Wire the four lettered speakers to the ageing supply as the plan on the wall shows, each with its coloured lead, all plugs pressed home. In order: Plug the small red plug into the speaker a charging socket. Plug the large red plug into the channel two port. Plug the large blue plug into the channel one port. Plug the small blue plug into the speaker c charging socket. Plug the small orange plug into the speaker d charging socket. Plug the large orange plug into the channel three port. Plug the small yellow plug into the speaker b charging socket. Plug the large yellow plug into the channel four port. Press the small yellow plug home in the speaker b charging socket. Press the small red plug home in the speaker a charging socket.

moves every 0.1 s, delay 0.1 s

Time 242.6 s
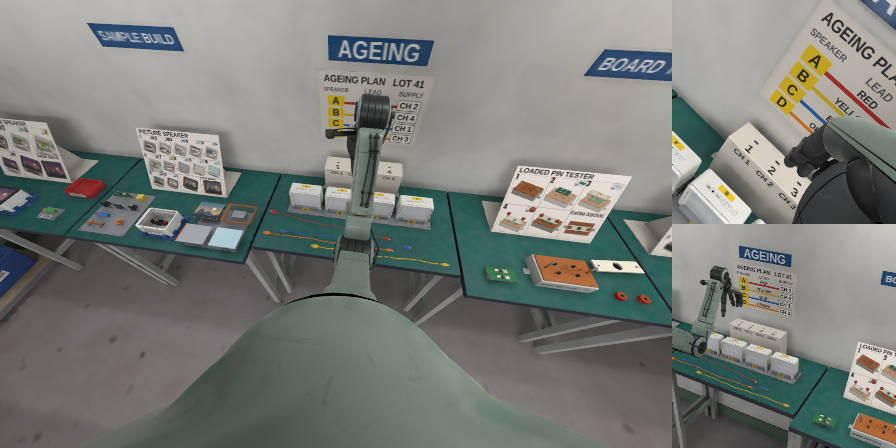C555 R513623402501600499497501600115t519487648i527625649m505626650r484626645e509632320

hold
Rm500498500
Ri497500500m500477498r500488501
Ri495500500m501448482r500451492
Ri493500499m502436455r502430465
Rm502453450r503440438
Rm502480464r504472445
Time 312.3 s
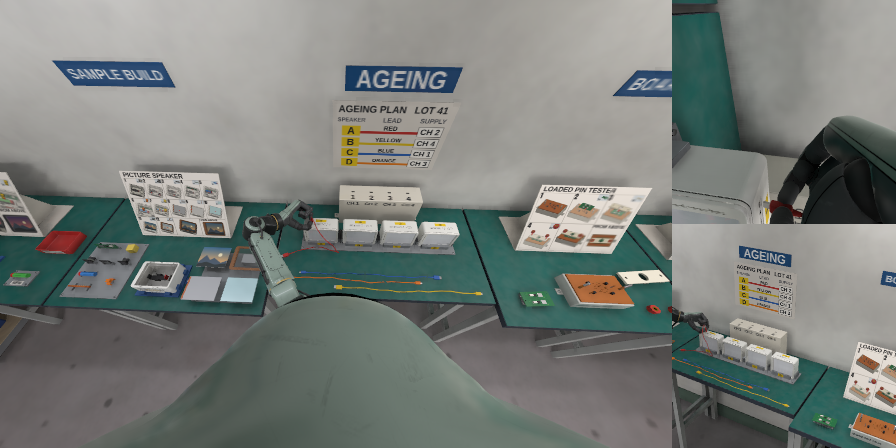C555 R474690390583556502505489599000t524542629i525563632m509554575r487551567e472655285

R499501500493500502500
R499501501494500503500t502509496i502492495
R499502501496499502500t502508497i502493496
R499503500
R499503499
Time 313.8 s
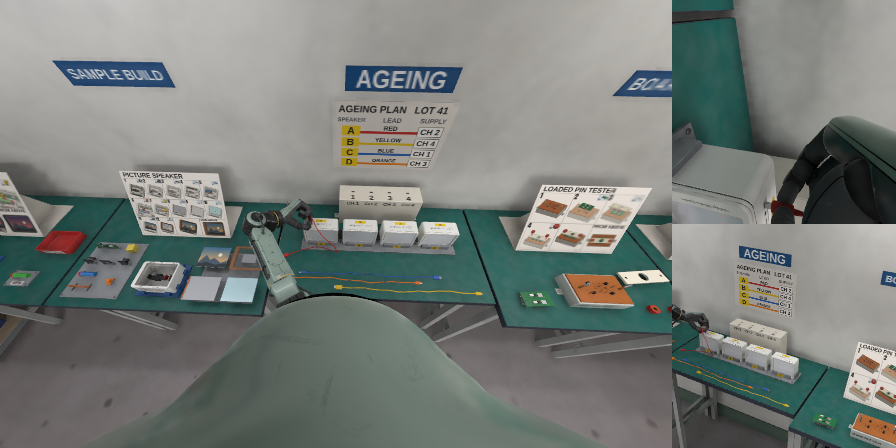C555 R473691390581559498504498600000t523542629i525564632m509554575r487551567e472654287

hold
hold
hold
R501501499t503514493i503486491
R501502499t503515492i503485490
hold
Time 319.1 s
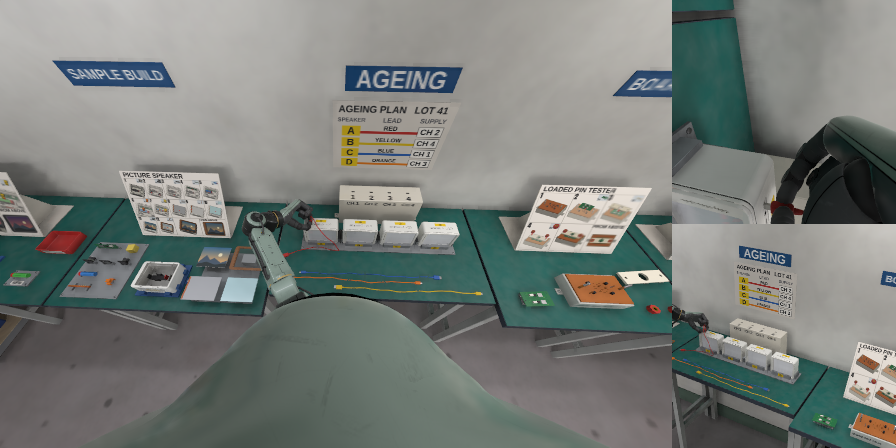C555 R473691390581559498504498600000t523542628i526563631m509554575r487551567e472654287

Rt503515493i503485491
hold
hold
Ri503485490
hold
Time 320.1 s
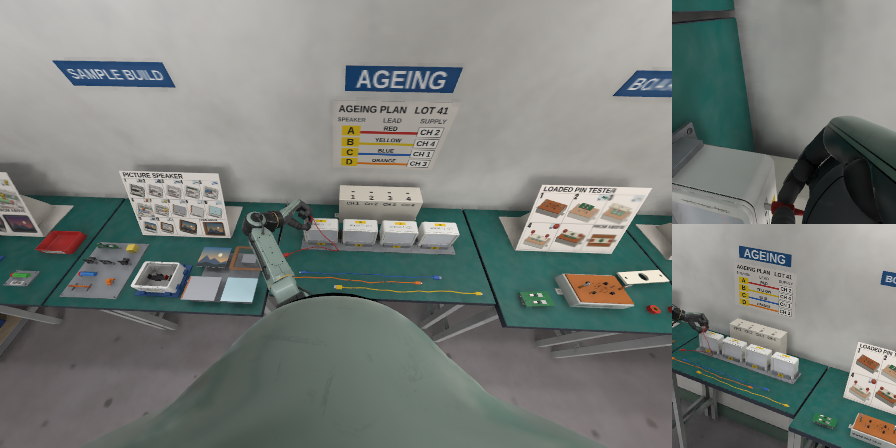C555 R473692390581559498504498600000t523542628i525564632m509554575r487551567e472654287

R501499500
R501498501t503513494i503487492
R501497501t503509496i502490494
R501498500t503507497i502492495
R501500500
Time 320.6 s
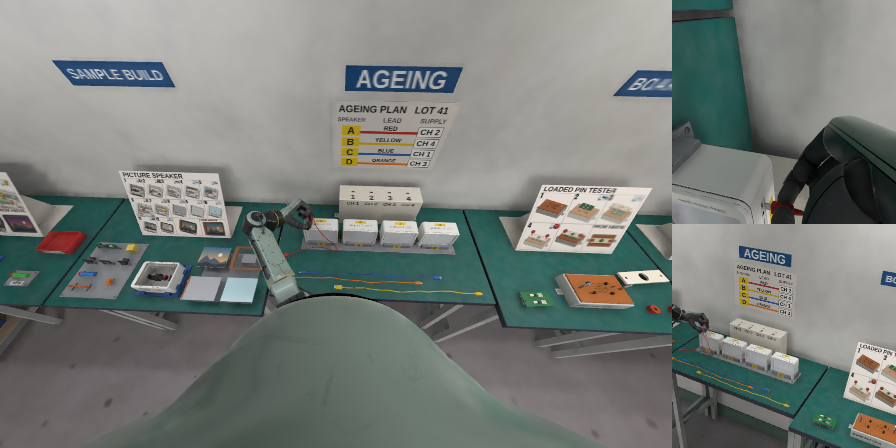C555 R474691390581559498504499600000t523542628i525564632m509554575r487551567e472654287

R501501500t502507497
R500501500
R500502499
R500502499
R500503500
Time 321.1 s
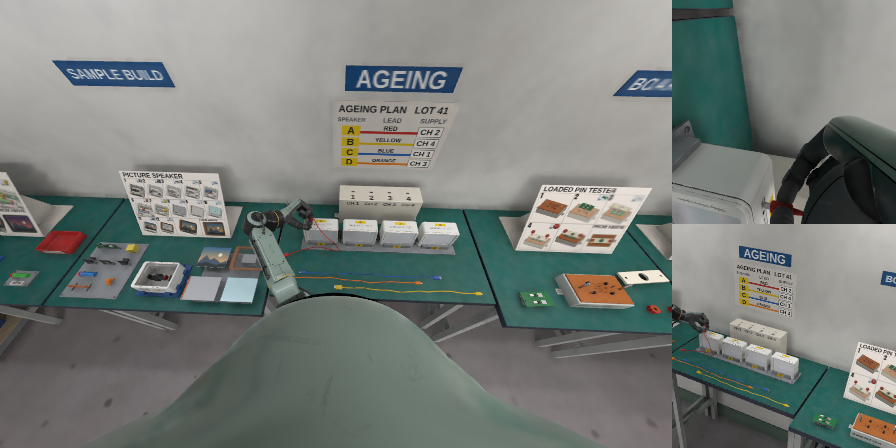C555 R474691390581559498504498600000t524542628i526563631m509554575r487551567e472654287

Rt501509497i501491495
R500502500t501510496i501489494
Rt502512495i502488493
Rt503513494i503487492
Rt503515493i503486491
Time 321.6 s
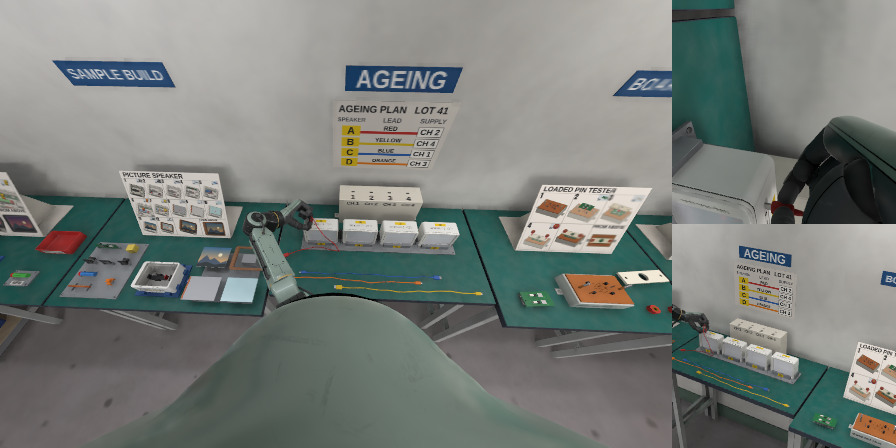C555 R474692390581559498504498600000t523542628i525564632m509554575r487551567e472654287

Ri503485490
hold
hold
hold
hold
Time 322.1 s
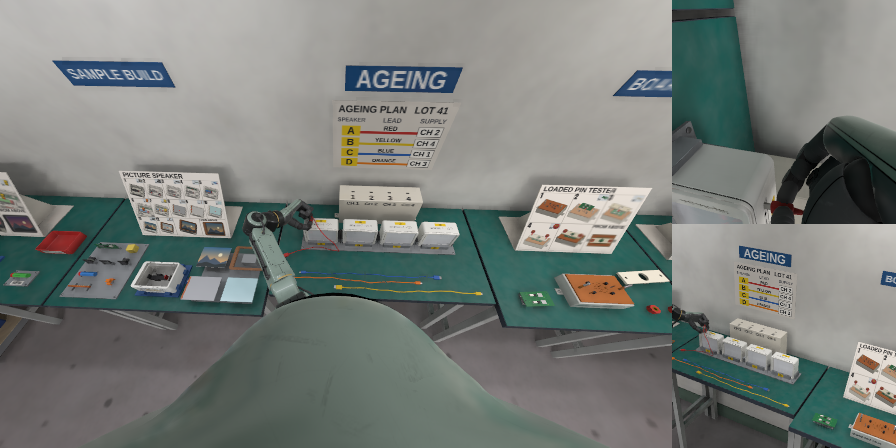C555 R474692390581559498504498600000t523542628i526564632m509554575r487551567e472654287

hold
R500502499500496500500
R500502499500493500500
R501502499500499500500
R501502499500506500500
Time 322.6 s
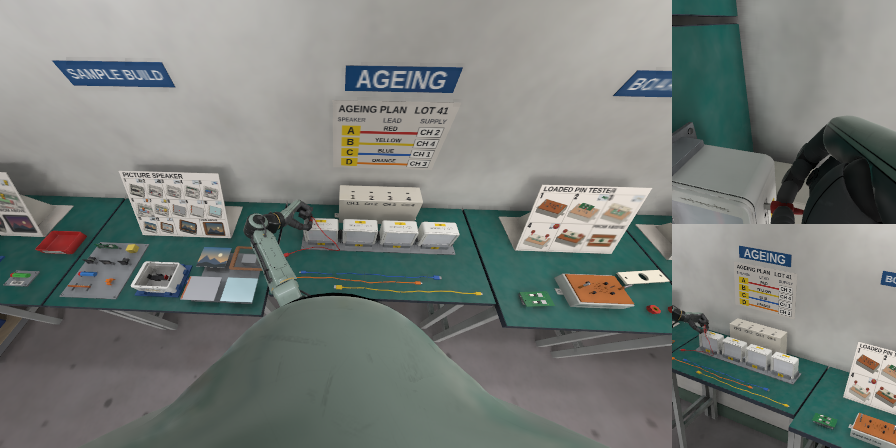C555 R474692390581559502499498600000t523542628i526564632m509554575r487551567e474655285

R501502500500509500500
R501502500499509500500
R501502499499502500500
R500502499500494500500
R500502498500490500500
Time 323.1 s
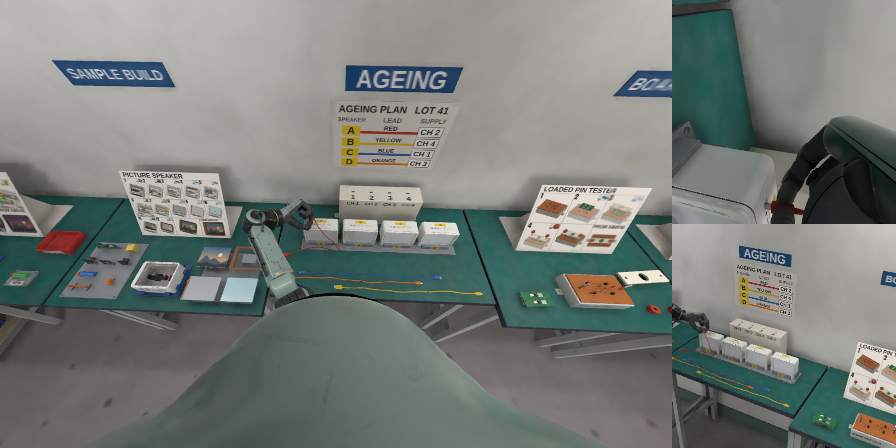C555 R474692390581559495508498600000t523543628i526564632m509554575r487551567e471652289

R501502498500491499500
R501503499500498500500
R501503500500506500500
R501503501499510500500
R501503500499509500500
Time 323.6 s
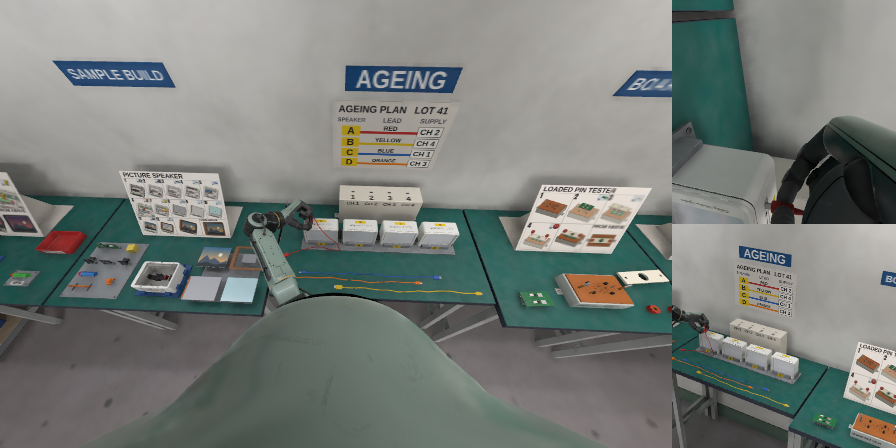C555 R474692390581559497505498600000t523543628i526564632m509554575r487551567e473654286

R501503499500502500500
R501502499500495499500
R501502498499495499500
R501503499
R501503500500499500500
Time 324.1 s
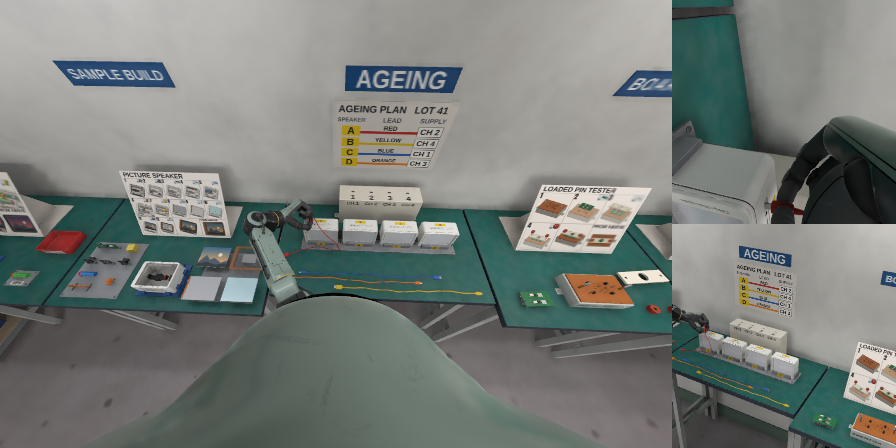C555 R474692390581559497505498600000t523542628i526564632m509554575r487551567e472654288

hold
hold
hold
R501503499499492500500
R501503498499487500500
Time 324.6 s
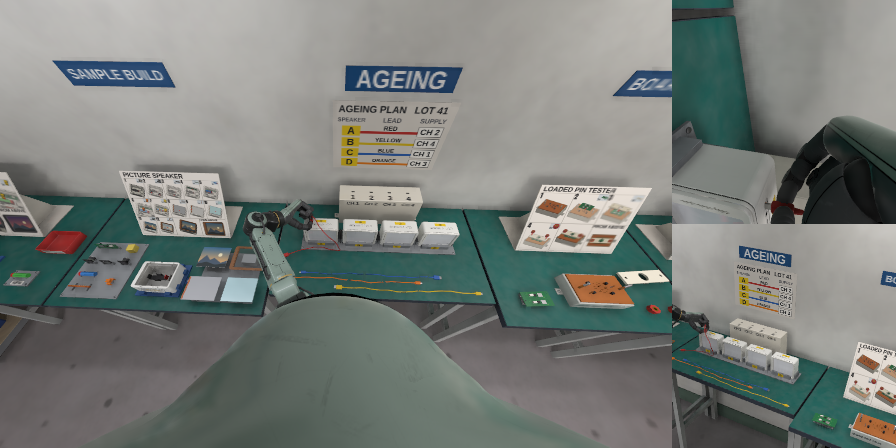C555 R474692390581559498504498600000t523543628i526564632m509554575r487551567e472654287

R502503498500498500500
R502503500500511500500
R501504501500517499500
R501504501500516499500
R501503499499503500500
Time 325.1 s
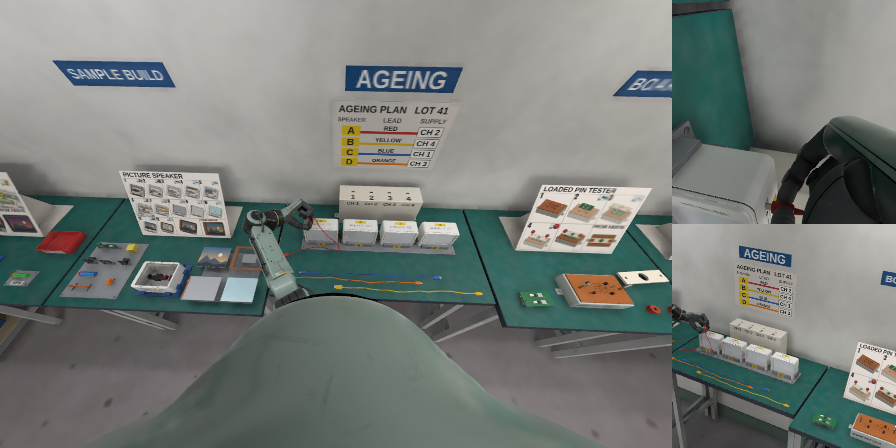C555 R474692390581559492512498599000t523542628i526564632m509554575r487551567e471653289

R501503498499489500500
R501503498500483500500
R501503498500484500500
R501503499500497500500
R502503500500511499500
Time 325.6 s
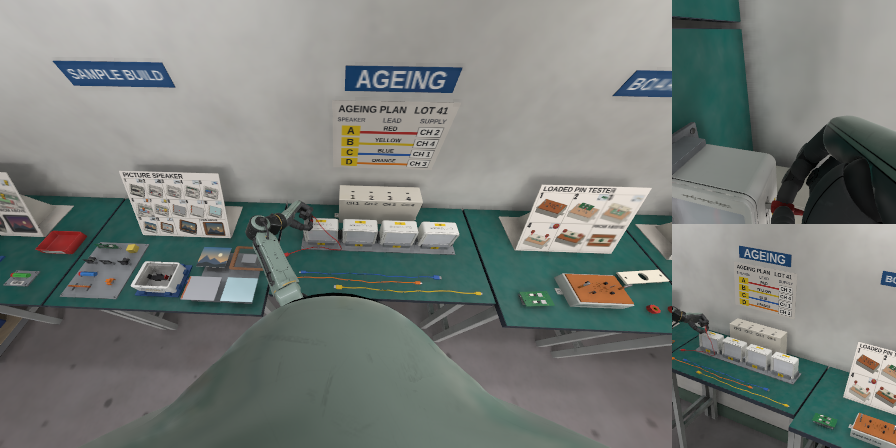C555 R474692390580559506494498600000t523542628i526564632m509554575r487551567e475656283

R501503501499517499500
R501503501499516500500
R501503499500503500500
R501503498500491500500
R501502498500491500500
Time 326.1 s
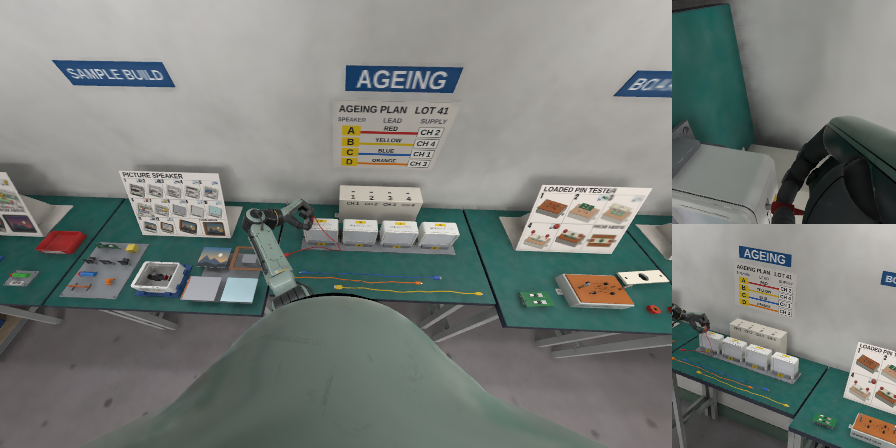C555 R474692390580559491512498599000t522542629i526564632m509554575r487551567e471652290

hold
hold
R501503500499498499500
R501503499499496499500
R501503498500499500500
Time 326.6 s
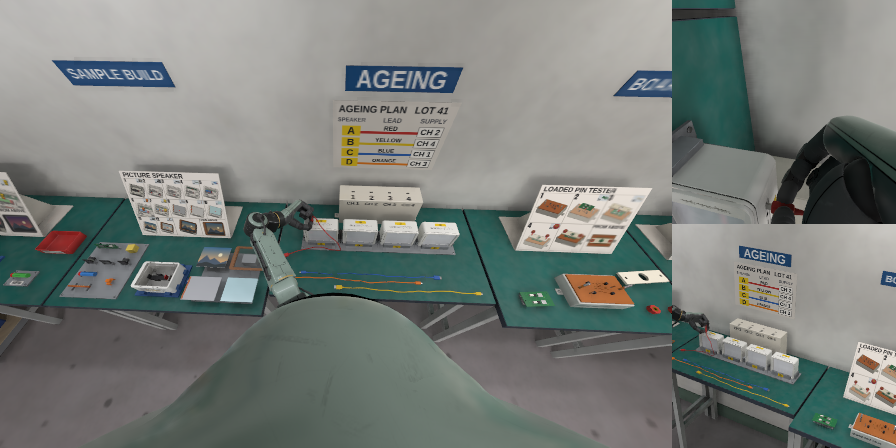C555 R474692390581559499502498600000t523542628i526564632m509554575r487551567e473654287

R501504499500503500500
R501505500500505500500
R501505500499505500500
R501505499499501500500
R501505499500497500500
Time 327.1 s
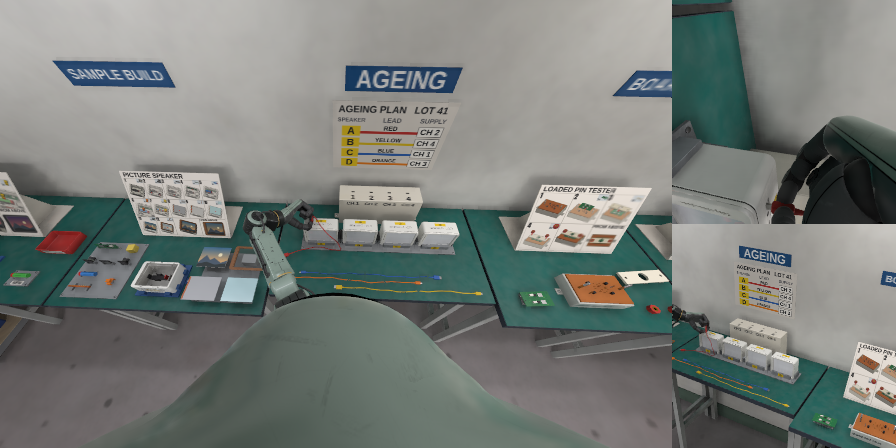C555 R474692390581559495508498600000t522542628i526564632m509554575r487551567e472653289

R501506498500495499500t505515493
R500506499499495499500
R500506499499499500500
R501507499499503500500
R501507499499505499500
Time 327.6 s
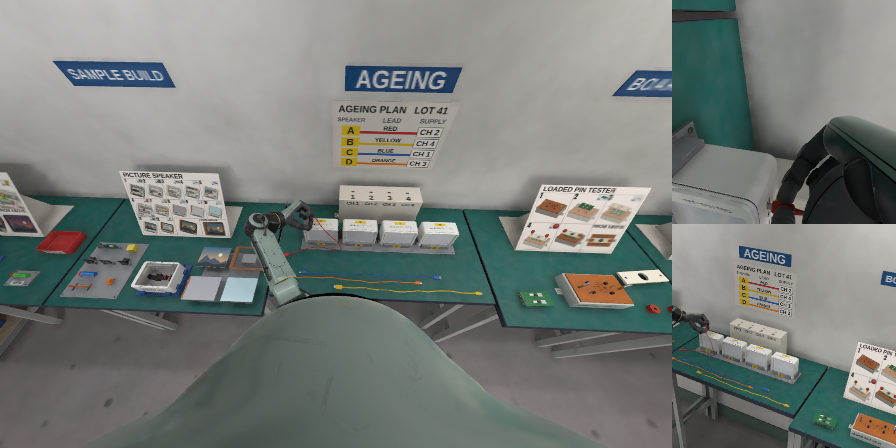C555 R474693391581559500502498600000t523542628i526564632m509554575r487551567e473654287

R501506499500505499500
R500506499500501500500
R500506499499497500500
hold
hold
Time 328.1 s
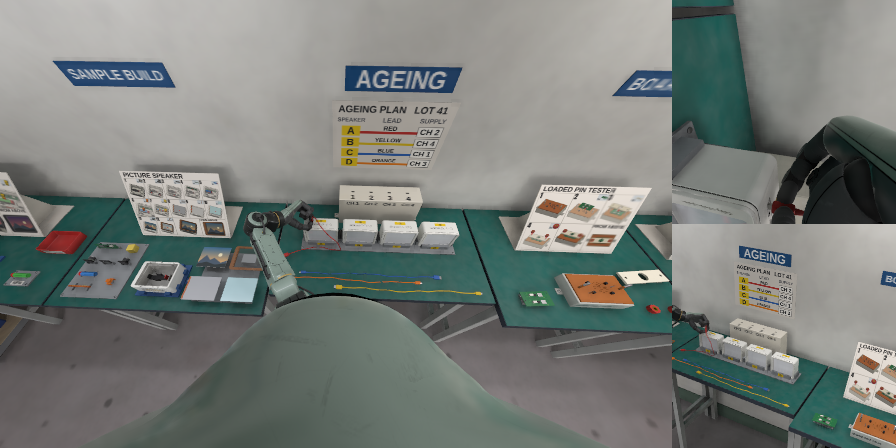C555 R474693390581559497505498600000t522542628i526564631m509554575r487551567e472654288

hold
R501507499
R501509499
hold
R500510499t502515493
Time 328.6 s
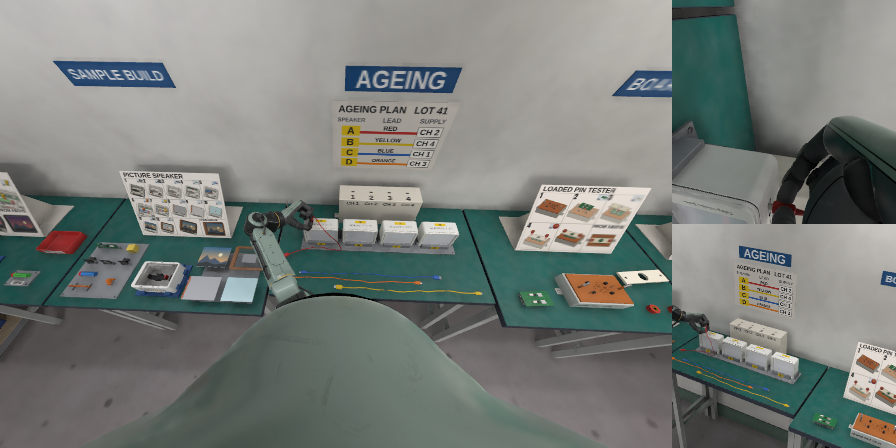C554 R474693391581559497505498600000t522542628i526564631m509554575r487551567e472654288

hold
R501510499
hold
hold
hold
R501509498499498499500
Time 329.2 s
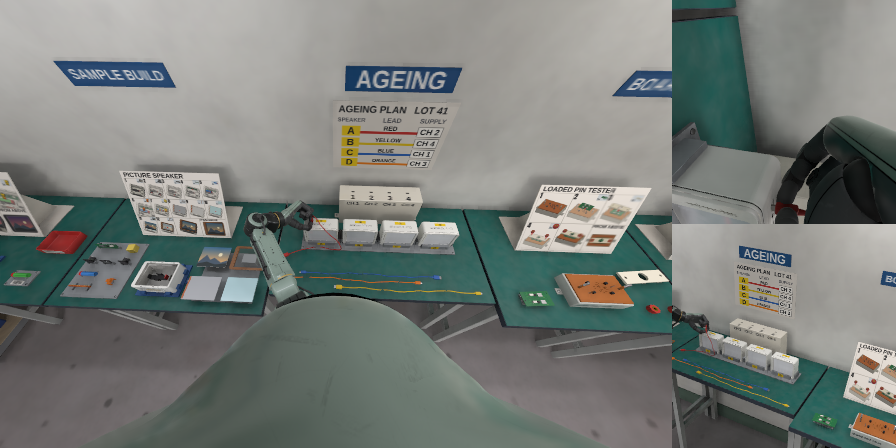C554 R474694391581559498505498600000t519543628i526564632m509554575r487551567e472654288

R501509497499496499500
R502509496499496500500
R502509495
R502509496499502499500
R502509497499505499500
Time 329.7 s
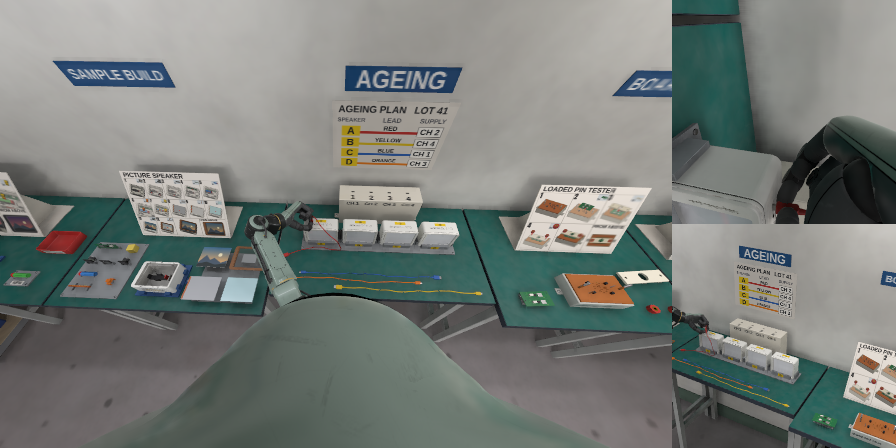C555 R474694390580559502500497600000t519544627i526565632m509554575r487551567e474655285

R502510499499506499500
R502509500498506500500
R502509500498503500500
R502509500499499499500
R502509499499497499500
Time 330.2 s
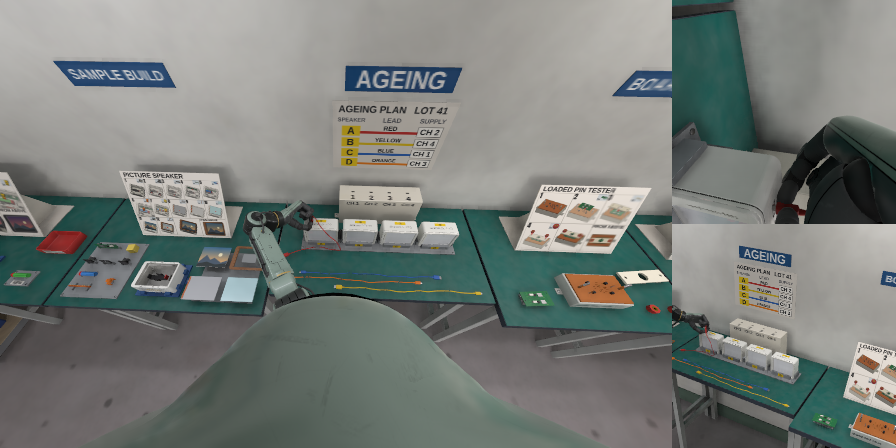C554 R474694391580559494509498600000t519543628i526564631m509554575r487551567e471653290

R502509498499497500500
R502509498499498500500
hold
hold
R502509498501500499500
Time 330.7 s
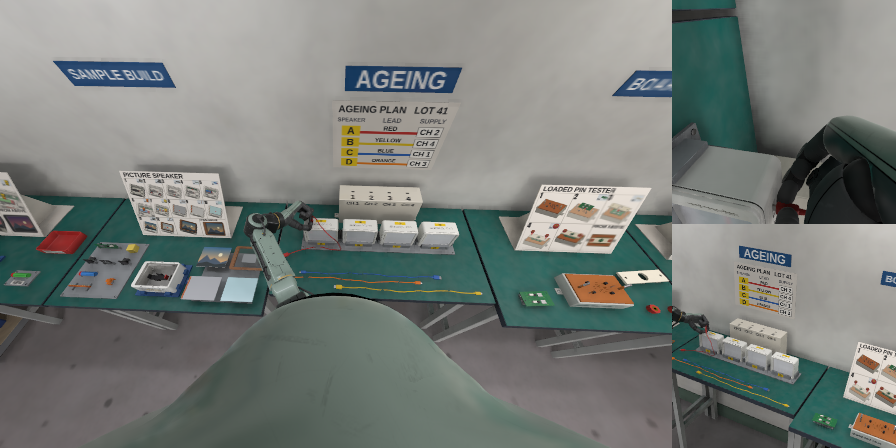C554 R474694390580559498505497600000t519543628i526564631m509554575r487551567e472654288

R502509498504500499500
R502509499506500499500
R502509499506500499500
R502510499506500499500
R502510500506500499500
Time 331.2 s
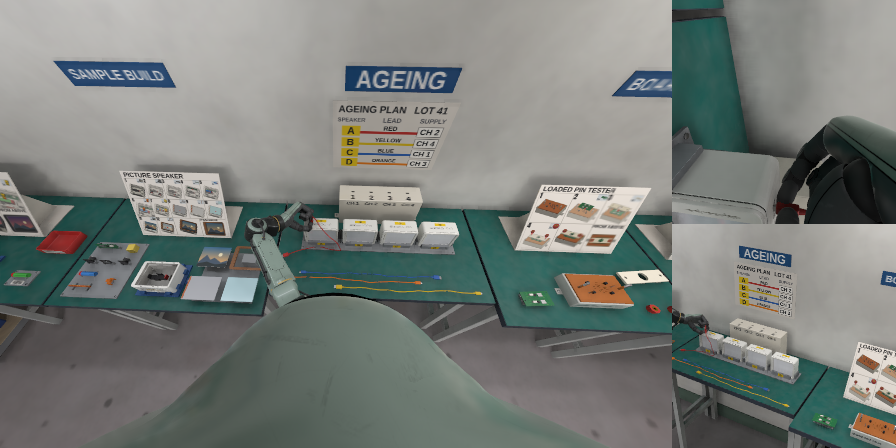C554 R474694391581559503505488599000t519543627i526564631m509554575r487551567e473655285

R502510501504500499500
R502509501502500499500
hold
hold
hold
